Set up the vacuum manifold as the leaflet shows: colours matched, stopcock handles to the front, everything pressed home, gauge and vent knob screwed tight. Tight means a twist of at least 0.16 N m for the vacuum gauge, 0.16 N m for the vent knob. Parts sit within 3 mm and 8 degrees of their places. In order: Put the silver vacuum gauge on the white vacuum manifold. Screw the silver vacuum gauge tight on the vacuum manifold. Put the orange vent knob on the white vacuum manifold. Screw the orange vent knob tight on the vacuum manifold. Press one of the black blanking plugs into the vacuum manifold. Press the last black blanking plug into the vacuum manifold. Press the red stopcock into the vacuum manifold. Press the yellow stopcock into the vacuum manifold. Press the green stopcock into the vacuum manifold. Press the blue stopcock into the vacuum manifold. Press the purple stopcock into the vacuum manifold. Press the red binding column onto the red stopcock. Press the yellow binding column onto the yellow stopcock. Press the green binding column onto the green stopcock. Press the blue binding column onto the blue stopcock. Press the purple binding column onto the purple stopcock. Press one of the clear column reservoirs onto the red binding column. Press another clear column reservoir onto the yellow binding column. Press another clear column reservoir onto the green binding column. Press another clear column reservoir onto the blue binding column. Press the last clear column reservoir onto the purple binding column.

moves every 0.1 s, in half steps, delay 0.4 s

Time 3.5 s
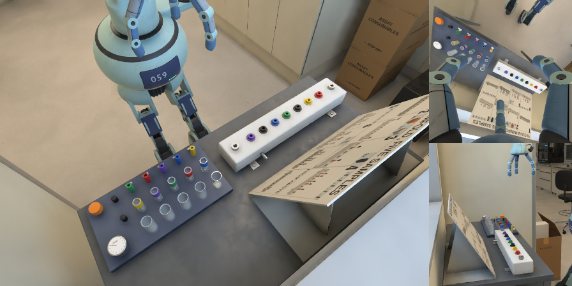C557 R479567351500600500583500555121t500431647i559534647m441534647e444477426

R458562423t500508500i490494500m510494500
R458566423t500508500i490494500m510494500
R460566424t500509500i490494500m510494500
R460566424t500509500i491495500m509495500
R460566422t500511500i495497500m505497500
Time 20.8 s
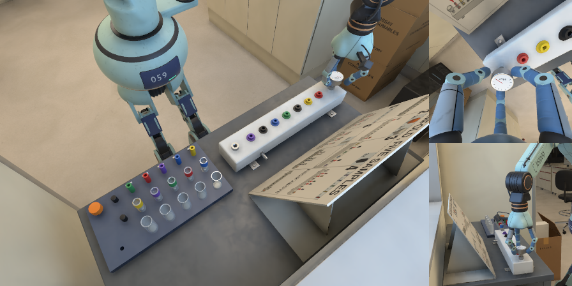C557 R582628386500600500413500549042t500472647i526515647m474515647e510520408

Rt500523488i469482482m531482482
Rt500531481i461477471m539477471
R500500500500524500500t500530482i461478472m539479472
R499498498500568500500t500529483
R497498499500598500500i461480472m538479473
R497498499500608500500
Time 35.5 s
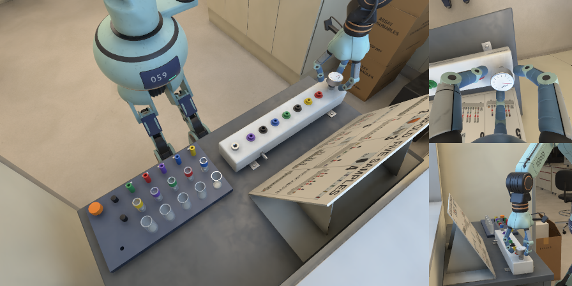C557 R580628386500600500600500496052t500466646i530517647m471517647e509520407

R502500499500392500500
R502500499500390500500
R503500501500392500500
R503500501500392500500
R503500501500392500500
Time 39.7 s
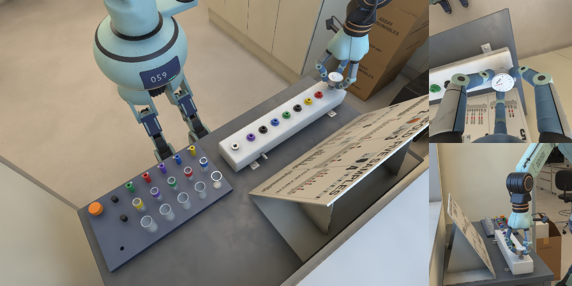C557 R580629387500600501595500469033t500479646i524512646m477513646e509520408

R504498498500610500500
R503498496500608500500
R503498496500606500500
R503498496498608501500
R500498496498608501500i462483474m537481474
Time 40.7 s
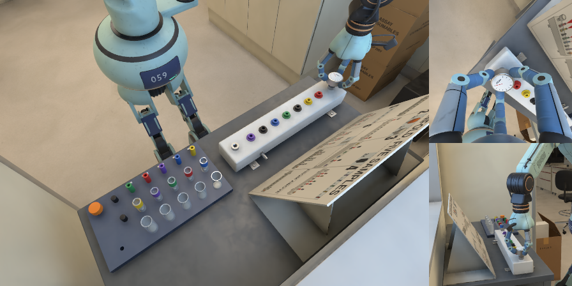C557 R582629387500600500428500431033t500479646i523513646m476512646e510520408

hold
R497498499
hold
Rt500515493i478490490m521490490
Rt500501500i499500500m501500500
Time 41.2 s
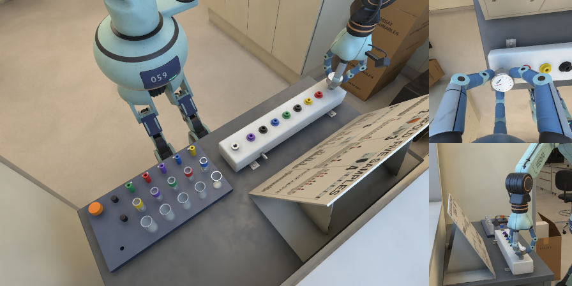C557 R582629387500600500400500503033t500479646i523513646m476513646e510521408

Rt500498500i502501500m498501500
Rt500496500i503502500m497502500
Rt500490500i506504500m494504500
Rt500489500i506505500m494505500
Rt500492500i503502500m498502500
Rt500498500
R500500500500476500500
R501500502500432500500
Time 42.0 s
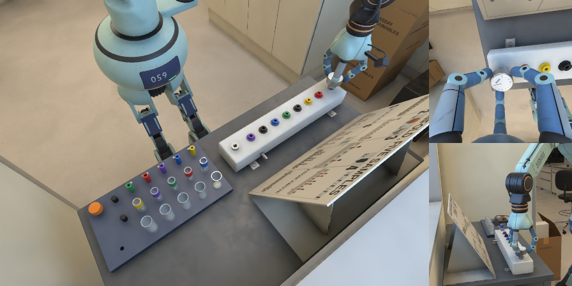C557 R581629386500600500400500503043t500473646i527515646m472515646e510521408

R499500503500402500500
R499502503500394500500
R498500501500392500500
R496500502500392500500
R496500502500390500500
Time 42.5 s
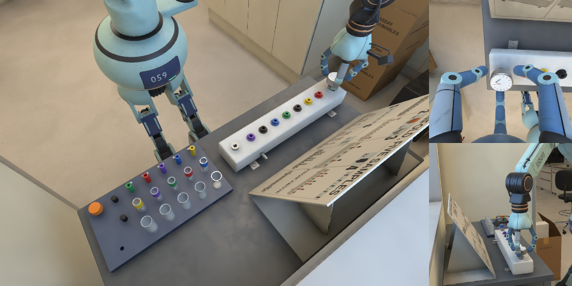C557 R582628387500600500402500479053t500466646i530517646m470517646e510521408

R498500501500392500500
R497500499500392500500
R497500499500392500500
R497500499500392500500
R499500498501392502500
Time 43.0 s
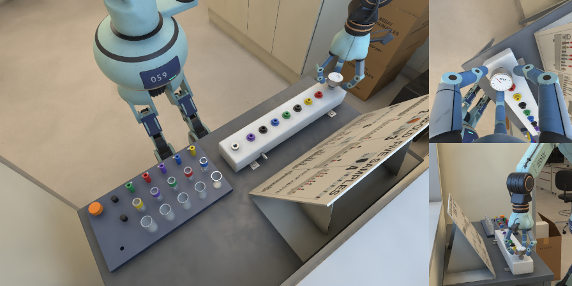C557 R581629387500600500468500405052t500466646i530517646m470517646e510520408

R499500498501392502500
R499500498500394500500
R499498498500392500500
R500498496500390500500
R500500496500392500500
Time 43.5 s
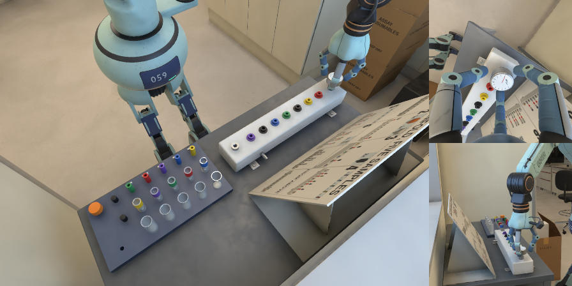C557 R580629387500600500565500424052t500466646i530517646m470517646e510520408

R501500497500394500500
R502500499500392500500
R502500499500392500500
R502502499500390500500
R502502499500392500500
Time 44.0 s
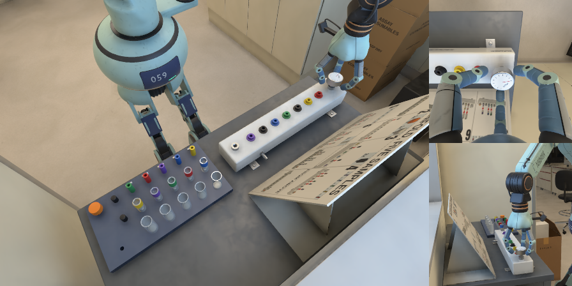C557 R580628386500600500599500517052t500466646i530517646m470517646e509520407

R502500499500392500500
R502500499500392500500
R503500501500392500500
R503500501500392500500
R503500501499392498500
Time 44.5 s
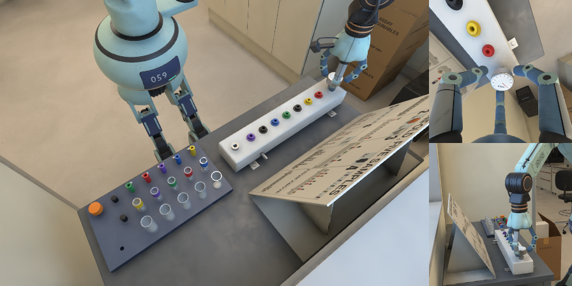C557 R581629386500600500536500593052t500466646i530517646m470517646e510520407

R501500502499392498500
R501498502500416500500
R501500502500462500500
hold
hold
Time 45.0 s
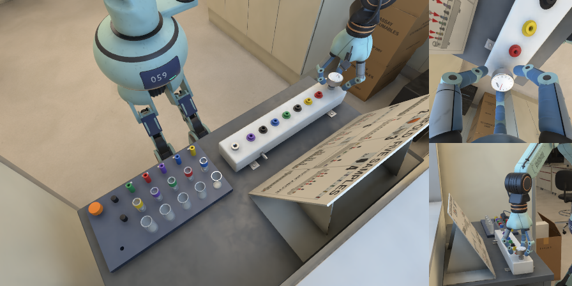C557 R581629386500600500438500578052t500466646i530517646m470517646e510521407

hold
Rt500505500i496498500m504498500
hold
Rt500505500m504498500
Rt500505500i496498500m504498500
Rt500504500m504498500
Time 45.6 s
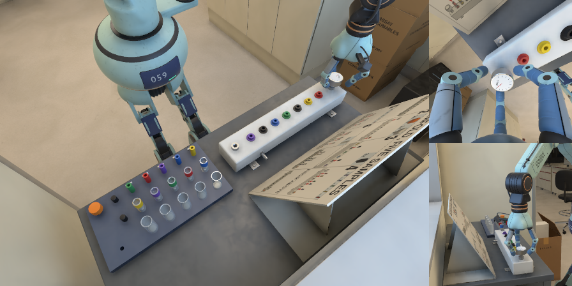C557 R581629386500600500413500550052t500466646i530517646m470517646e510521407

Rt500505500i496498500m504498500
Rt500505500i501500500m500501500
Rt500502500m499501500
R499500498500522500500t500510495i485491493m516491493
R497500499500564500500t500521489i471483484m530482483
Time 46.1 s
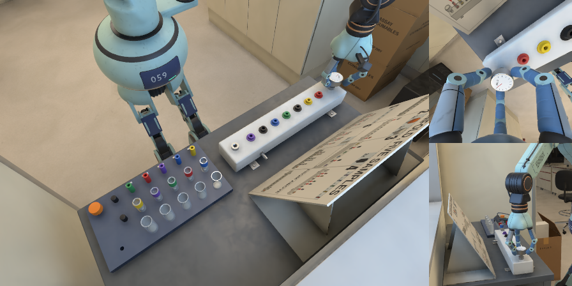C557 R581629386500600500413500550040t500474646i525515646m475514647e510521408

R497500499500592500500t500529482i462479474m539477472
R497500499500602500500i463481475m537478473
R497500499500604500500
R497498499501602502500t500528484m536479474
R497498499501602502500i463482475
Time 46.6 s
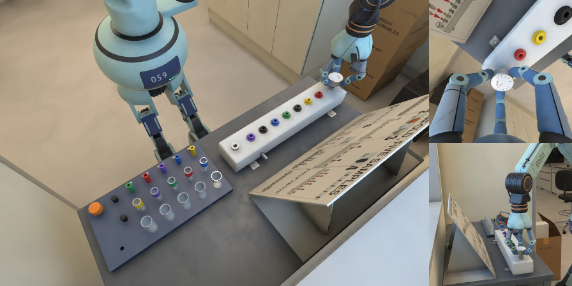C557 R581629386500600500433500575034t500478646i524512646m477513646e510521407

R498498501500602500500
R498498501500602500500
R498498501500602500500
R499498503498604501500
R501498502500602500500
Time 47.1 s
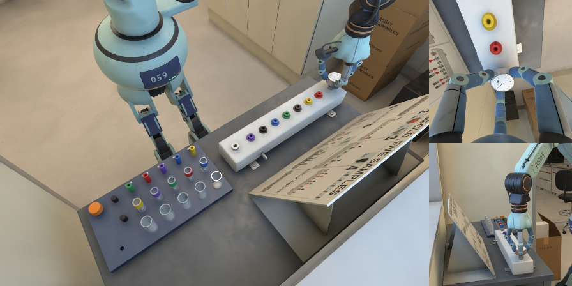C557 R581629386500600500525500597034t500479645i524512645m477513646e510521407

R501498502500600500500i462483475m536478474
R501498502500602500500
R503498501500602500500
R503498501500602500500
R503498501500602500500
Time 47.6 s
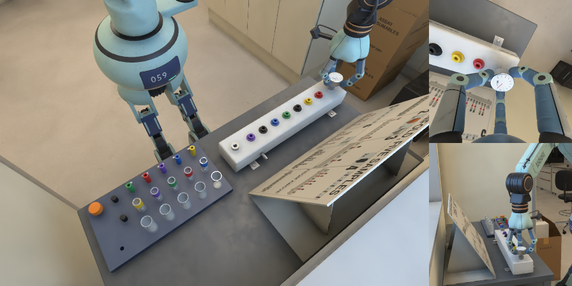C557 R580629386500600500594500533034t500479645i524512645m477513646e510520407

R503498501500602500500
R504498498500602500500
R504498498500602500500
R504498498500594500500i462484475
R504498498500582500500
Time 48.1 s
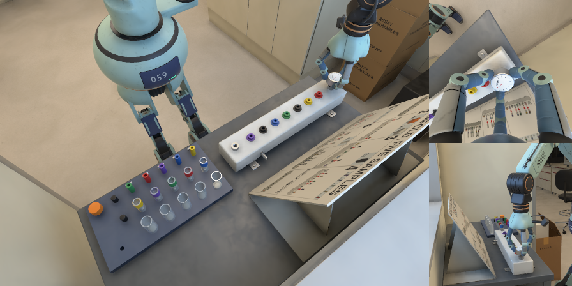C557 R580629387500600500580500440033t500479645i523512645m477513646e510520408

R504498498499566498500
R504498498499552498500i460487475
R504498498500540500500m533475474
R505498497500532500500t500527484i456491474m530472474
R507498496500520500500i455494474m528470474
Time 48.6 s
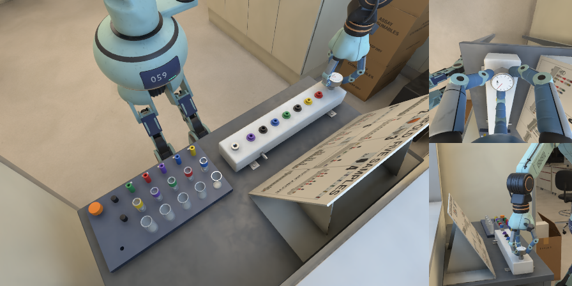C557 R581629388500600500506500400033t500479645i525510645m478514646e510520408

R505498496500510500500
Ri455497475m527467474
hold
Ri455499475m527465474
hold
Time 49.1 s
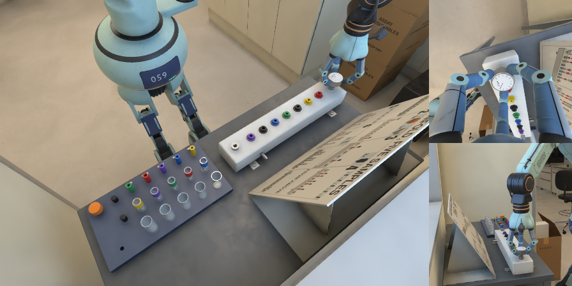C557 R580629388500600500479500402034t500479645i527505645m482519645e510520408

Rt501527484i454501475m526464473
hold
Rt501527485i454502475m525462473
Rt501514494i472499489m519480488
Rt500501500i500500501m501500500
Rt500498500i502501500m499501500
Rt500497500i503503500m497502500
Rt500492500i505507500m493501500
Rt500490500i504510501m492500500
Ri500508501m493498500
Rt500497500m496497500
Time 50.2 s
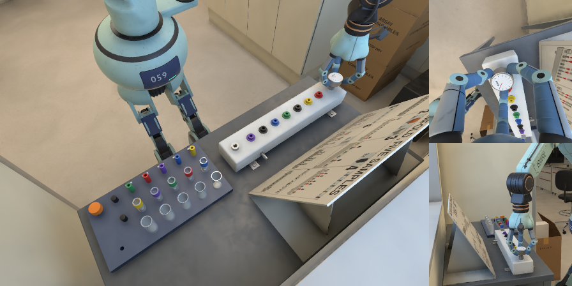C557 R581629387500600500478500402039t500475646i528505646m480520646e510520408

R501496502i498502500
R501488502i499501500
R500480500
R500474500
R500476500
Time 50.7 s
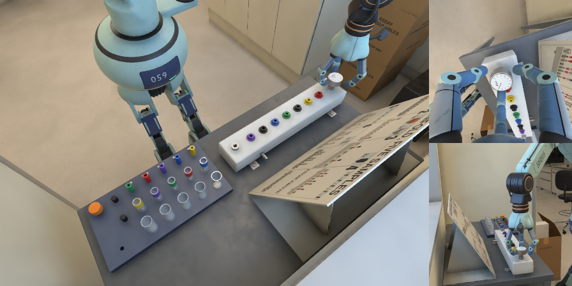C557 R581629387500600500477500403052t500466646i530516646m471518646e510520408

hold
hold
hold
R497488499500494500500t500504500i496498500m504497500
R491478495500486500500
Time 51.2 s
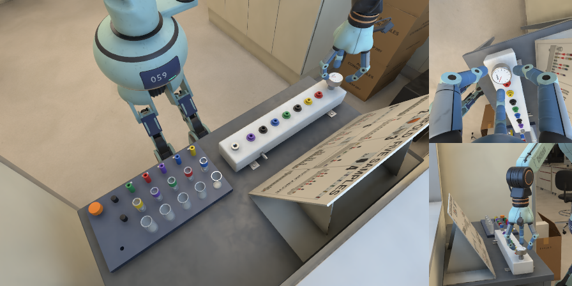C557 R581623387500600500477500403052t500466646i530516646m471517646e508518408

R478480486500476500500t500504500i496498500
R463484478500468500500t500504500i496498500m503498500
R448488472500464500500t500506498i491495497m509495497
R439492467500464500500t500502500i498499500m502499500
R432494462500464500500t500508498i489494496m511494496
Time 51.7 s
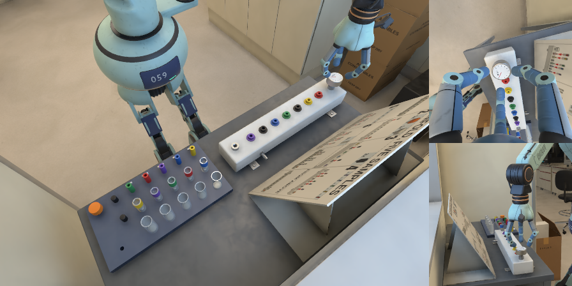C557 R579620387500600500485500401045t500470646i527515646m474515646e507516409

R425494456500462500500t500497501i502501501m498501501
R423496456500462500500t500498501i503502501m497502501
R421498456499464503500
R421498456499464503500t500499501i503502501m497502501
R422498458501462502500
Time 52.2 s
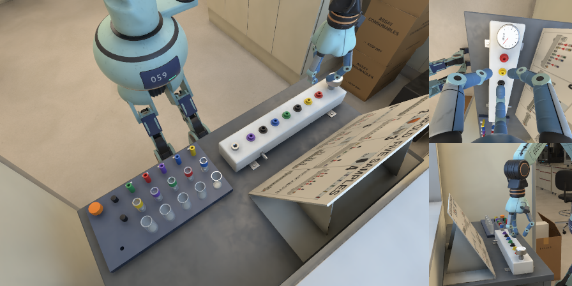C557 R563618378501600500519500402027t500477645i518510644m482511644e498507405

R423500456500462500500m499500501
R423500456500464500500
R421502456499464503500
R423502457499462503500
R423502457498462501500
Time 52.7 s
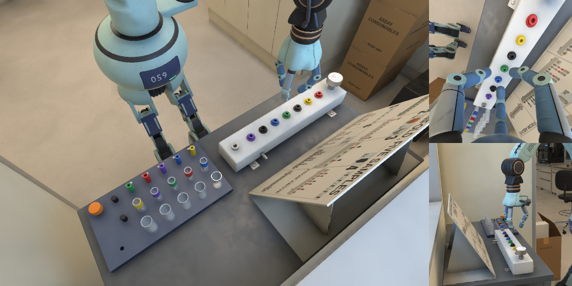C557 R542617366500600500553500415037t500473647i523513646m477513646e486499401

R423504457500464500500
R423504457501464502500
R423502457499462503500
R423504457498462501500
R423506456498462501500
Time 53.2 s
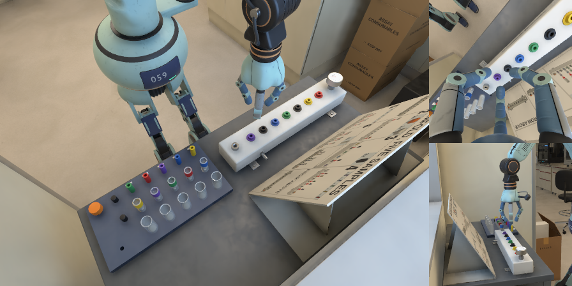C557 R520618354501600500579500439038t500473647i523513646m477513647e475495397

R425504456500464500500
R423504456501464502500
R423506457499464503500
R423506457498462501500
R423506457498462501500
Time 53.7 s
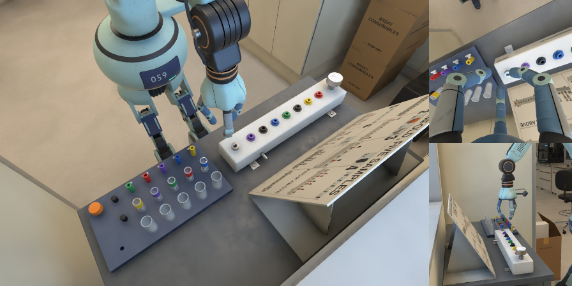C557 R498619342501600500596500471038t500473647i523513646m477513647e467494393

R422506458499462503500
R424508459499464503500
R423510457500464500500
R422510458500462500500
R422512458498462501500
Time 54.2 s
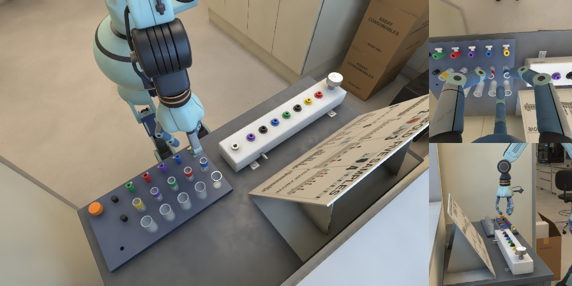C557 R477621330500600500600500506038t500473647i523513646m477513647e458494387

R423514457498462501500
R426514458499464503500
R423514457499464503500
R422514458498462501500
R424516459498462501500
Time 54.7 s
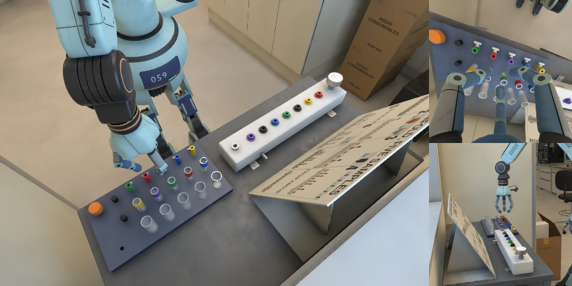C557 R455624318501600500591499541038t500473647i523513646m477513647e450498379

R427520460498462501500
R436520465500464500500
R446522471500466500500
R457522476498474501500
R469524482498482501500
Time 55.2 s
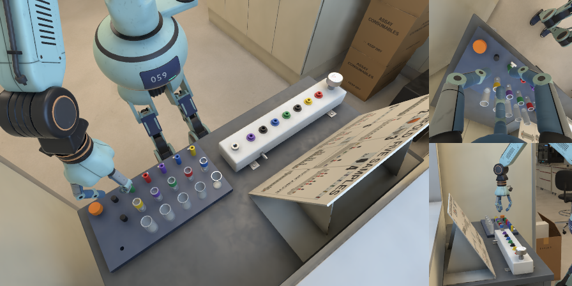C557 R434628307500600500571500570038t500473647i523513646m477513647e441505371

R481522489
R493518495498496501500
R500512500
hold
R500500500
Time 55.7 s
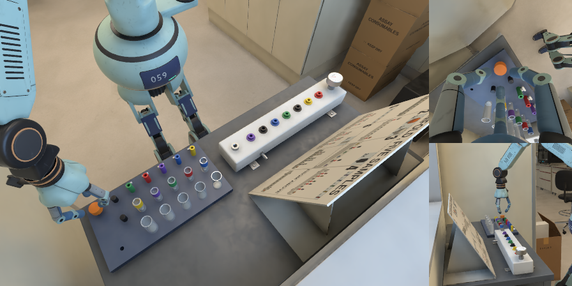C557 R422634300500600500552500585038t500473647i523513646m477513647e434513364

hold
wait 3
R500514500
R500530500
R499532498
R500524500
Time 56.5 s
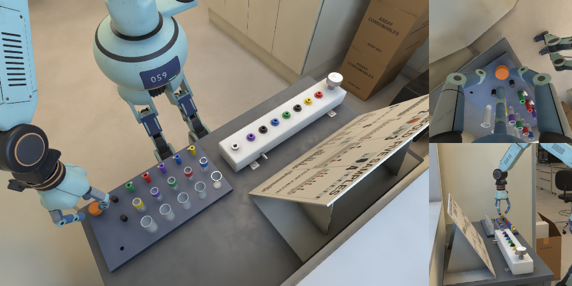C557 R421636300500600500551500586038t500473647i523513646m477513647e433514363

R500512500
hold
R500502500
hold
hold
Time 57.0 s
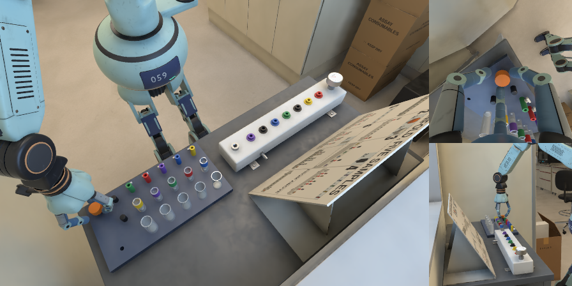C557 R421642300500600500551500586038t500473647i523513646m477513647e433518360

hold
Rt500505500i496498501m505497500
hold
Rt500505500i496498500m505497500
Rt500505500i495497500m505497500
Rt500505500i495497500m505497500
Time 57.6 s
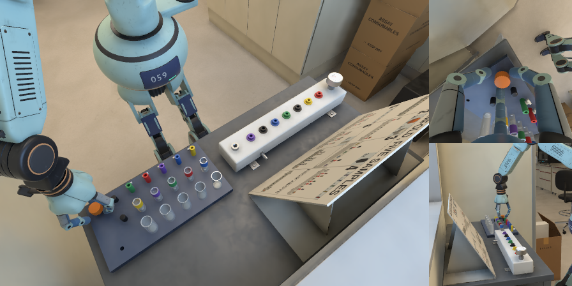C557 R421643300500600500551500586038t500473647i523513646m477513647e433518360

Rt500505500i499500499m501500499
Rt500505500
Rt500506497i489494495m511494495
Rt500517491i474485485m526485485
Rt500526483i463478472m537479472
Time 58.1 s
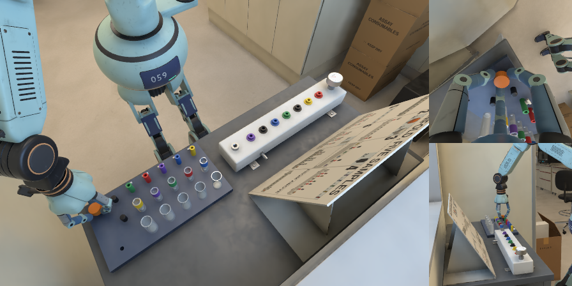C557 R421643300500600500551500586025t500481647i519510648m482510648e433518360

Rt500529481i461478469m539479469
Ri462479470
hold
hold
R500482500m538480469
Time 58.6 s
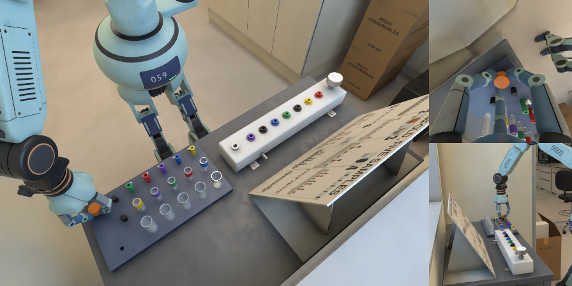C557 R421643300500600500551500586020t500484646i518509646m483508646e433518360

R503464501
R517454507
R537452516
R560454526
R578460536
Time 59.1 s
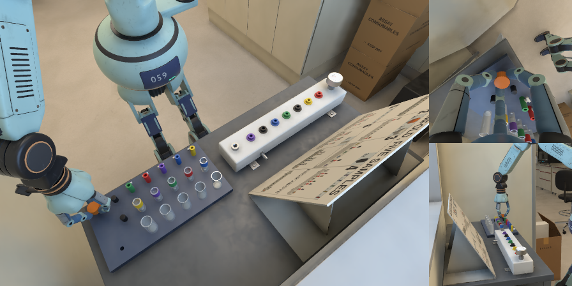C557 R421640300500600499551500586020t500484646i517509646m483509646e433517360

R590468538
R595474540t500527482i461480470
R596478542
R597482544
R597486544
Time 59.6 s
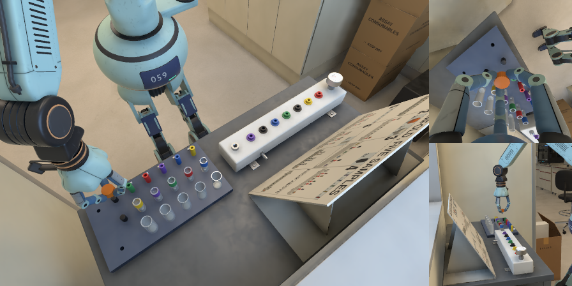C557 R436628306500600499551501586020t500485646i517509646m483509646e440507369

R597488544
R599490543502500499500
R599492543m539481469
R598496541
R598500541
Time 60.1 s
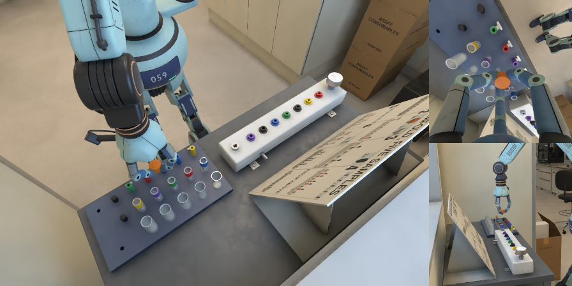C557 R463623318499600499551501586020t500485645i517510646m483509646e452499378

R593502539
R586506536
R572512529
R556516524
R537518516
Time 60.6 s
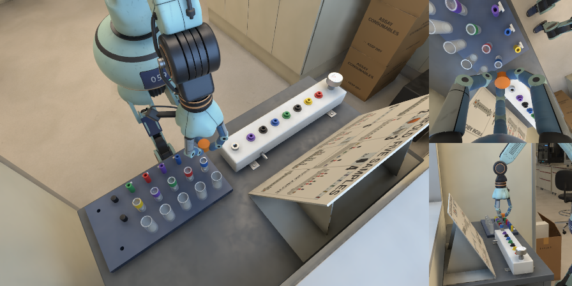C557 R491622330499600500551501586020t500485645i517510647m483509646e463498385

R517518507
R505512502
Ri461480469
hold
R500500500
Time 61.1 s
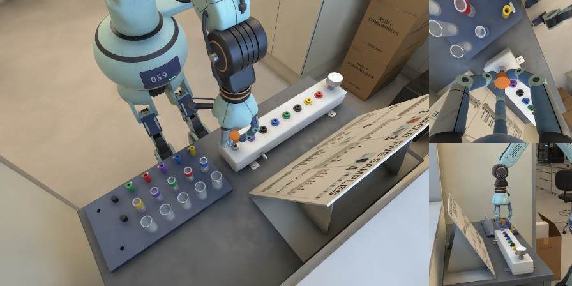C557 R506626336499600500551500586020t500485645i517510647m483509646e472500386

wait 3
R500502500
R502506499
R502510499t500526483i460481469m539482469
R500510500
R499510498
R499508498
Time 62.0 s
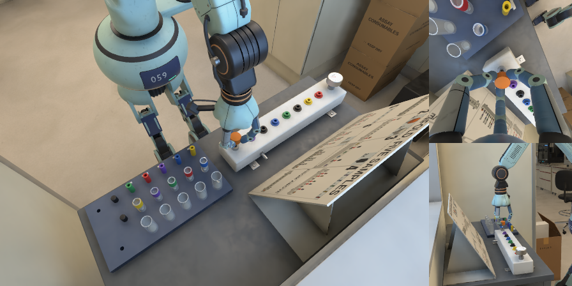C557 R507627336500600500551500586020t500485645i517510647m483509646e472501385

R500506500
R502504499
hold
R500504500500508500500
R500504500500546500500
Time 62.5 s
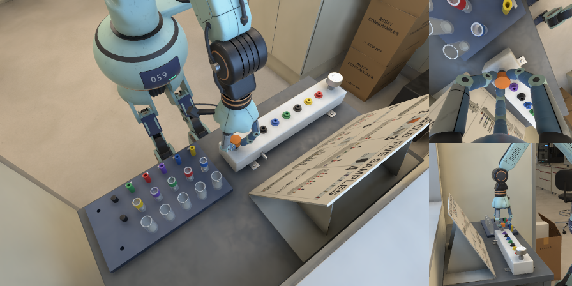C557 R507630336500600500551500586020t500485645i517510647m483510646e473503384

R500504500500586500500
R499504503498604501500
R501504502498608501500
R501504502500608500500
R501504502500608500500
